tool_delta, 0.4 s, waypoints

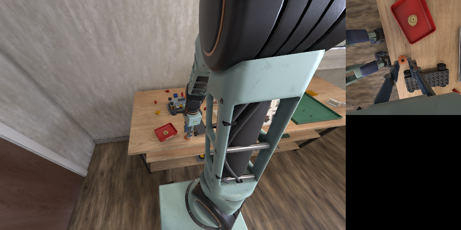R 84 550 364, -1 100 0, -26 0 97, 30. Base. Head -8 48. Camera 605, 0 74 67, 100 0 0

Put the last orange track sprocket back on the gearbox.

R500497525500500500500 E501499
